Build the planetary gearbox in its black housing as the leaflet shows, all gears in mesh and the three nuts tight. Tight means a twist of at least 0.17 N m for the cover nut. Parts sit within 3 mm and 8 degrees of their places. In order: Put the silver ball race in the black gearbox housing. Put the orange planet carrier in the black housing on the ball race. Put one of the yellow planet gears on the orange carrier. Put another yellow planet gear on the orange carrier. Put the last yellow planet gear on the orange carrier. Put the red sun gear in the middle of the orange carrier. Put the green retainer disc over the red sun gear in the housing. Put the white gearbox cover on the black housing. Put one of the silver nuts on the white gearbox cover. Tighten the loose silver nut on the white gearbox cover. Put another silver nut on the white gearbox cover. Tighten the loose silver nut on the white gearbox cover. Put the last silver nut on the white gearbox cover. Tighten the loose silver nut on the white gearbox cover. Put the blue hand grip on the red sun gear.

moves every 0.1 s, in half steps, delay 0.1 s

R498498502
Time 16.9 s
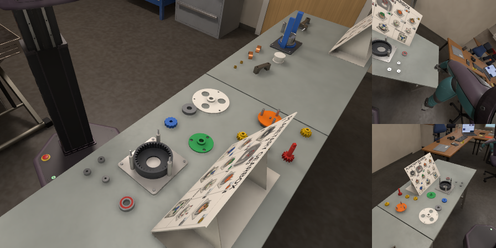C546 R395595376500600500555500417096t515488623i521606624m504606625r487607622l472604602e391470442

Rm500498500
Ri498500500m500481499r500489501l500498501
R498500502i496500500m500456485r500458494l502476507
Ri495500500m502446462r502437467l506446496
Rm502460457r503451448l507440468
Ri498500500m502484470l505463455
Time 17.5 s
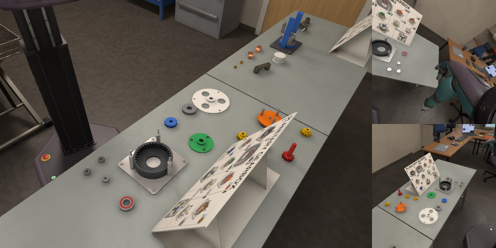C546 R395595376500600500555500417080t515488623i517606624m504560608r488561612l474575609e391470442

Rl501490466
Rm500499494l500500486
Rm500500496r500500498l500502495
R498502502m500500497r500501496l500501497
R498508502e500510500
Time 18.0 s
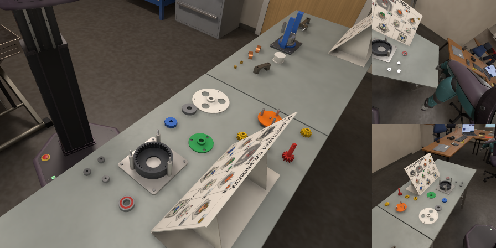C546 R395595376500600500555500417072t515488623i515605624m506543576r490540570l479539562e391470442

R498520502r500500498e500522500
R498532502r500500499e500534502
R498544502e500546500
R500556502e499554496
R500566502e500560488
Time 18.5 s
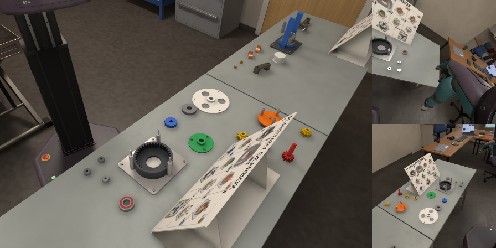C546 R395600376500600500555500417072t515488623i515606624m506544575r490540566l478539560e391474441

R498564500e501558490
R498558500e501556496
R498552500e500554500
R498550502e501552504
R498550502e500554502
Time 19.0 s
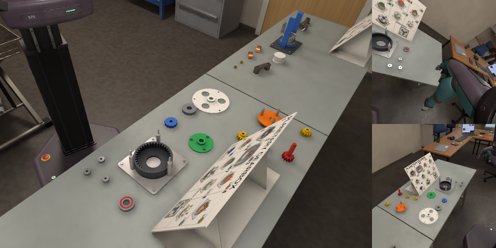C546 R395613376500600500555500417072t515488623i515606624m506544575r490540566l478539560e391486440

R498554502e500554500
R498552502e500554502
R498554502e500554500
R498554502e500554500
R500552502e500554500
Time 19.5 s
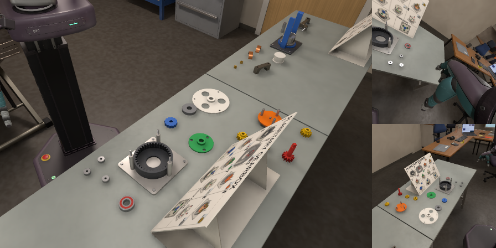C546 R395624376500600500555500417072t515488623i515606624m506544575r490540566l478539560e391498440

R500552502e500554500
R500552502e500554500
R498554502e500554500
R498552502e500554502
R498552502e500554502
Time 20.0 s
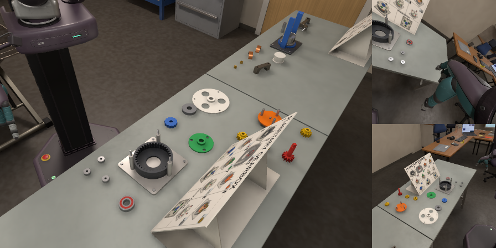C546 R395636376500600500555500417072t515488623i515606624m506544575r490540566l478539560e391509440

R498552502e500554500
R498552502e500552500
R498550500e498552500
R498548500e499550504
R498540500e497548510
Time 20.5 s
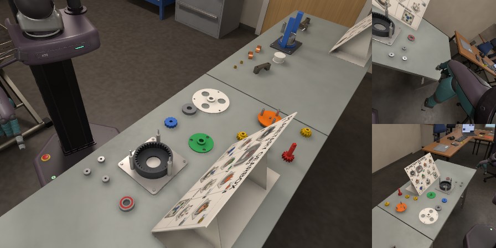C546 R395647376500600500555500417072t515488623i515606624m506544575r490540566l478539560e391520440

R500532502e500540512
R500518502
hold
hold
hold
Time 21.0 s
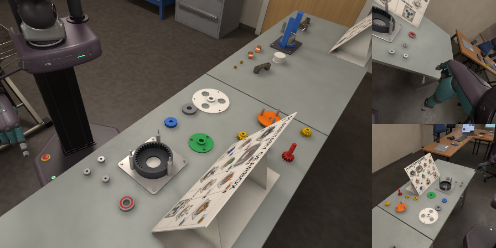C546 R395653376500600500555500417072t515488623i515606624m506544575r490540566l478539560e391527442

hold
B504506500
B509516500
B515527500
B521536500
B526543501
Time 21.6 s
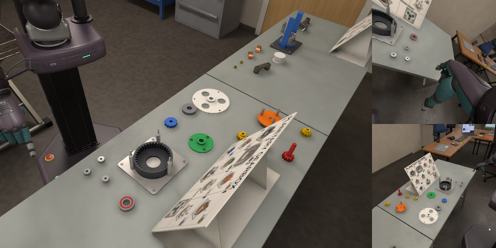C546 R401653376500600500555500417072t515488623i515606624m506544575r490540566l478539560e398527442

B529548501
B531552500
B532555500
B532555500
B530553501
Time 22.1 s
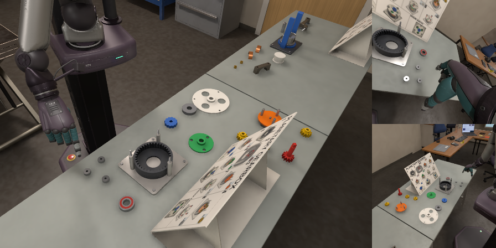C546 R433653378500600500555500417072t515488623i515606624m506544575r490540566l478539560e430527444

B528549501
B525543500
B521535500
B515526500
R494500501 B510517500
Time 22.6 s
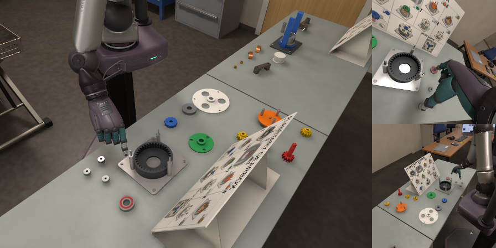C546 R463653380499600500555500417072t515488623i515606624m506544575r490540566l478539560e459527446

hold
hold
hold
hold
hold
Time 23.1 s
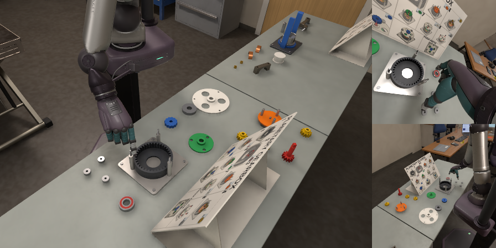C546 R467653380500600500555500417072t515488623i515606624m506544575r490540566l478539560e464527446

hold
hold
hold
R502490488t500511501i500489501
R506482469
R508486444t500513501i500486501
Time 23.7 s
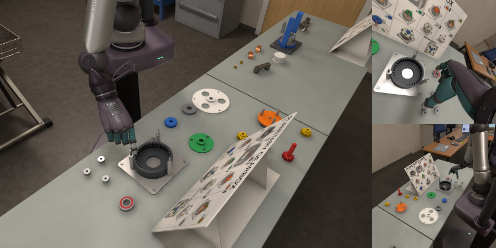C546 R468653380500600500555500417067t515491624i515602625m506544575r490540566l478539560e464527446

R511500424t500512500i500494500
R515518405t500506500i500494500
R517532392t500505500i500495500
R517548391t500504500i500494500m500500499l501500499
R516560399t500514500i500487500m500500497r500500497l501500498
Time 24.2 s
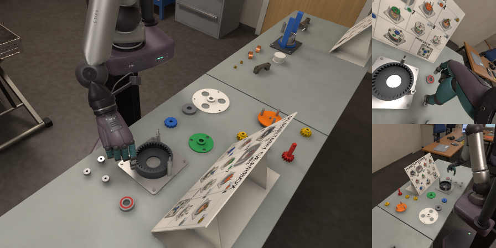C546 R470654364500600501555501417044t515506624i515587625m506544575r490540566l478539560e467533436

R512568417t500504500i500495500m500500499r500500499l500500499
R509570436t500497500i500504500m500500501r500500501l500500501
R504566459l500500501
R503558477
R501538490
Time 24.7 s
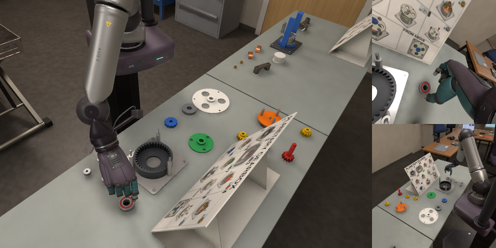C546 R473667347500600501556501417039t515510625i515584625m506544574r490540566l479539560e470546420

R502520498
hold
hold
hold
hold
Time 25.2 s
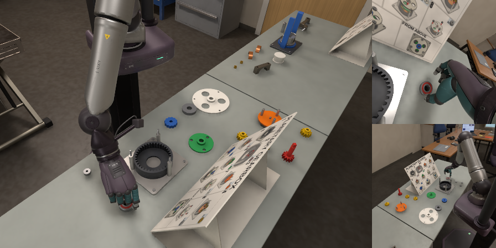C546 R473672345500600500555500417041t515509625i515585625m506544574r490540566l479539560e469550417

hold
R498498502
R498496502
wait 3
R498514500
R498528498
R498540498
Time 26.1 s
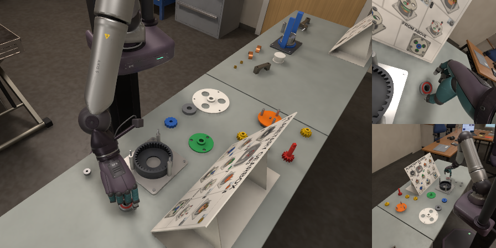C546 R473672345500600500555500417041t515509625i515585625m506544574r490540566l479539560e469550417

R498542500
R498536500
R498528502
R498520500
R500514502
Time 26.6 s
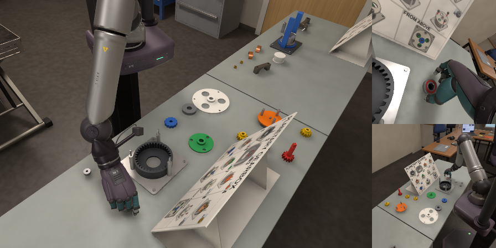C546 R473680345500600500556500417041t515509625i515585625m506544574r490540566l479539560e469555413

R500508500
hold
hold
hold
R492500503
R486500504
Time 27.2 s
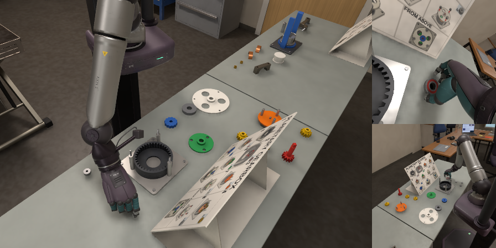C546 R473682345500600500555500417041t515509625i515585625m506544574r490540566l479539560e468557412

R486500504
hold
hold
hold
Rt500507500i500494500
Rt500513500i500488500
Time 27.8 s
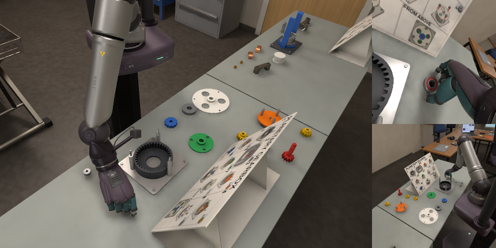C546 R471683345500600500555500417041t515509625i515585625m506544574r490540566l479539560e468557412

Ri500488500
Rt500504500i500497500r500500499
Rt501508499i501493499m500500497r500500497l500500498
Rt501515497i501486497l501500497
Rt501516497i501485497m500500497r500500497
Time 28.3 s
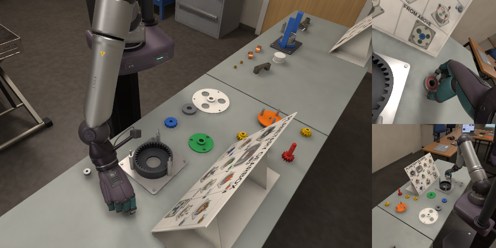C546 R471683345500600500555500417027t515518625i515576625m506544573r490540565l479539559e468557412

Rt501519496i502480496m500500497r500500497l501501497
Rt501519496m500500497r500500497
Rm500500497r500500497l500500498
Rm500500497r500500497l500500498
hold
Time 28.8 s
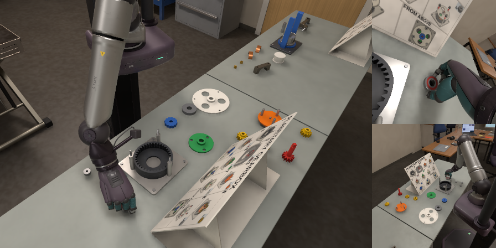C546 R471683345500600500555500417025t515519625i515575625m506544568r490540560l479540555e468557412

Rm500500497r500501497l500501498
R500486502
R503464504m500500497l500501498
R514440512500504500500m500501498r499501499
R534426525500506500500
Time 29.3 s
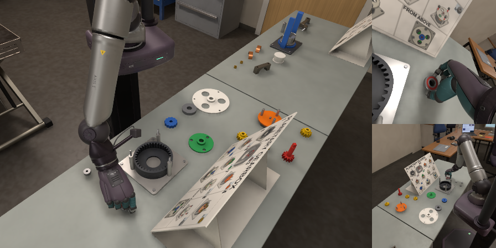C546 R471681345500600500555500417025t515519625i516575625m506544564r491541557l479541552e468556412

R557422546500510500500
R572426566500514500500r500502499
R574436590500518500500
R562450610500520500500
R544468623500520500500
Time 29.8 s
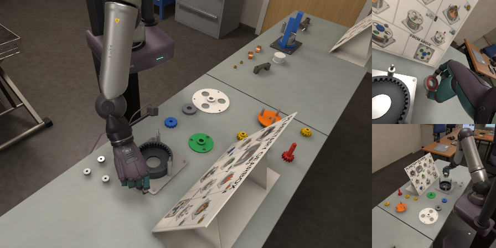C546 R482666355500600500549500413026t515519625i516575625m506545563r490543556l478541551e473542426

R527486630502518500500
R511508620502516500500
R500528599502512500500
R492546568500508502500
R491562538
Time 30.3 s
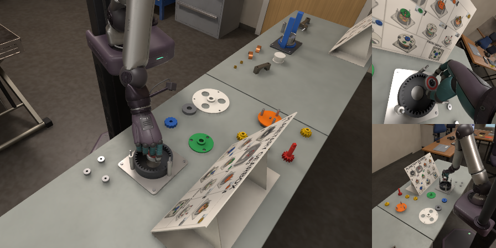C546 R489664379500600500537500407026t515519625i516575625m506545563r490543556l478541551e483534441

R494564515500504500500
R497558505500502500500
R496540501e536542473
R496522503
R498508502
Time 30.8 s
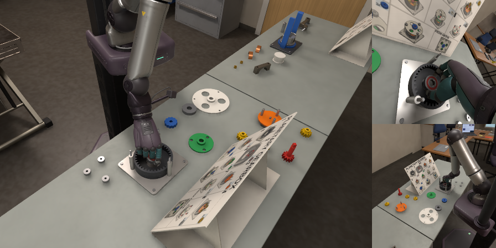C546 R488676383500600500535500406026t515519625i516575625m506545563r490543556l478541551e494543436

hold
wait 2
R498500500
R496502499500500498500
R495504497501500496500
R498506498
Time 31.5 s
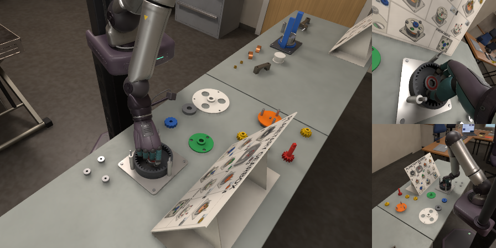C546 R488677383500600500535500406026t515519625i516575625m506545563r490543556l478541551e496545435

R498506500
R500506500
R500504500
hold
hold
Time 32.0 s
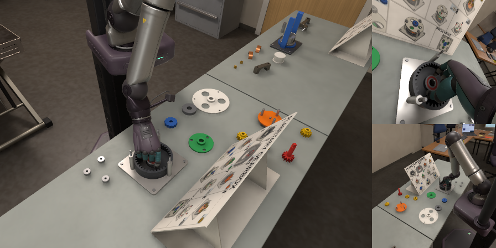C546 R487679383501600501535500406026t515519625i516575625m506545563r490543556l478541551e495546433

R498498502
R500496502
hold
hold
hold
R498498500
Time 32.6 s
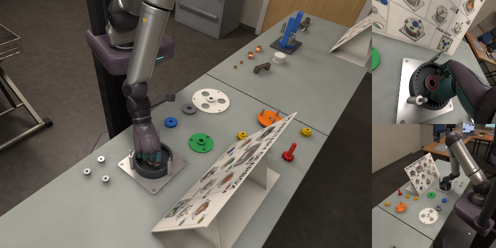C546 R488679383501600501535500406026t515519625i516575625m506545563r490543556l478541551e495546433

R496496499498500502500
R493498497497500505500
R496500499
R496504501
R498504500
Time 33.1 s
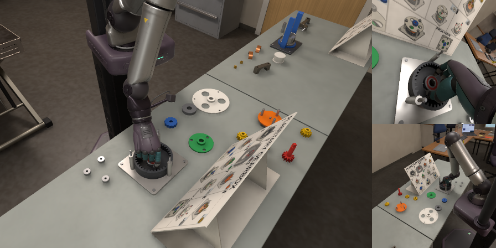C546 R487679383499600500535500406026t515519625i516575625m506545563r490543556l478541551e497546434

hold
R498498500
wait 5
Rt501513498i501487498
Rt500503500i500497500
Rt500498500i500501500
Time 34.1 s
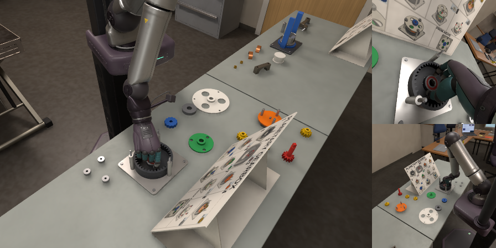C546 R487679383499600499535500406026t515519625i515575626m506545563r490543556l478541551e497547433

Rt500496500i500503500
R498500502t500494500i500506500m500500501r500499501l500500501
Rm500499505r500498504l500499503
Ri500502500m500500506r500499503
Rt500499500m500500506r500498506l501498505
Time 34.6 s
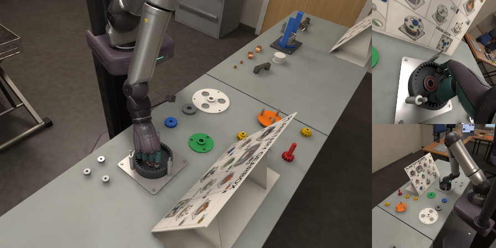C546 R487679383499600499535500406035t515513625i515581626m506544566r490542558l478541553e497547433

Rm500500506r500500504l500500504
Rm500499505r500500504l500500503
Rr500500502l500500502
Rr500500502
Rt501500499m500500501l501500501
Rr500500502l501500501
R498498500r500499501
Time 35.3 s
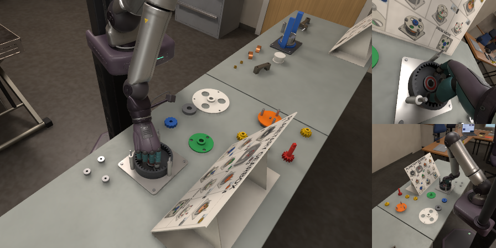C546 R487679383499600499535500406035t515512624i515581626m506543574r490541565l479540558e497547433

R498482500r500499501
R500460500
R503430504500498500500t500500501
R507406507500494500500
R523396519500490500500
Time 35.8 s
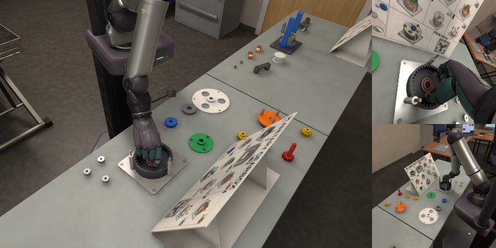C546 R487672383499600499536500407035t515512624i515581626m506544574r490540566l479539559e493542437

R545396530500488500500
R569406543500486500500
R590416552500484500500
R605430558500484500500
R614442562500482500500
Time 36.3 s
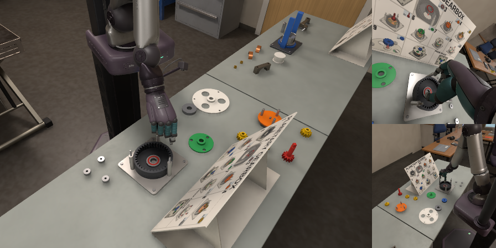C546 R500652390499600499544500410035t515512625i515581626m506544574r490540566l479539559e479526456

R619454568502480500500
R621464569502478500500
R619474570502476500500
R619482572500472500500
R622486573500466498500
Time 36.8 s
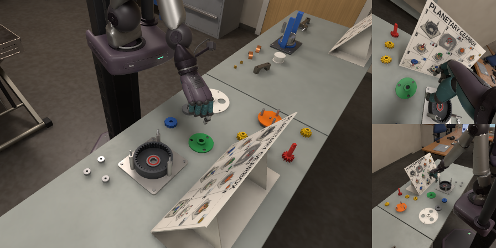C546 R525644403499600500557500418035t515512625i515581626m506544574r490540566l479539559e476522468

R620490576500462498500
R622494573500458498500
R621500571502456500500
R621506567502452500500
R617510566502452500500
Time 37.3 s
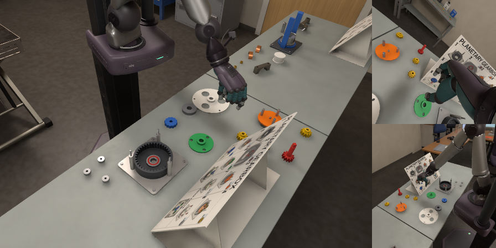C546 R551643418499600499578500437035t515512625i515581626m506544574r490540566l479539559e480523467

R610514565502450498500
R607516567502450498500e531538421
R607520569500450498500e537548418
R609524571500452498500e547558418
R609534569502454498500e558568423
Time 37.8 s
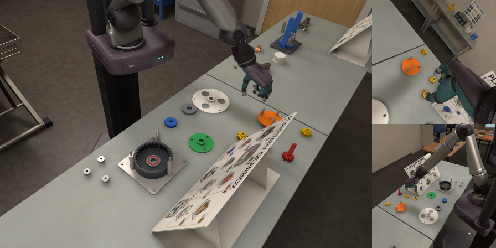C546 R574646432499600499595501469035t515512625i515581626m506544574r490540566l479539559e486530452

R606542565502458498500e567576430
R593552557502464498500
R580558547500470498500
R557560534500478498500
R537558521500486498500
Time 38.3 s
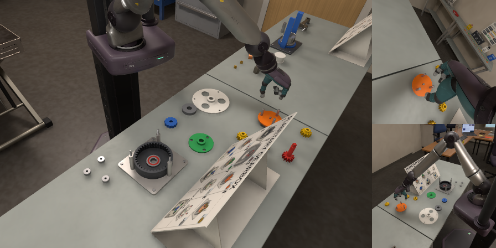C546 R595656444499600500600501496035t515512625i515581626m506544574r490540566l479539559e499545438

R520542509502492498500
R508524503
hold
R498500500
hold
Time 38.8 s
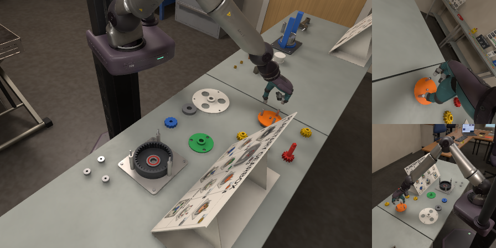C546 R599663445500600500600500501035t515512625i515581626m506544574r490540566l479539559e506552435

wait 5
R495506497t500491500i500509500
R495514495t500484500i500516500
R495524495
R497530496
R498530498
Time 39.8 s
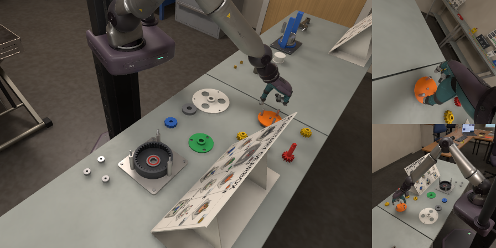C546 R599666445500600500600500501056t515498625i515595626m506544574r490540566l479539559e507553435

R499530496
R498526498
R498522498
R498516500
R498510500
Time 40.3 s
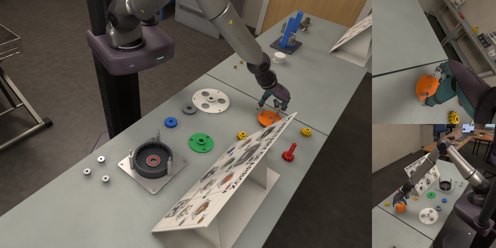C546 R599672444500600500600500501059t515496625i515597626m506544574r490540566l479539559e510556436

hold
hold
hold
R496498503t500505500i500495500
Rt500511500i500489500
Ri500490500
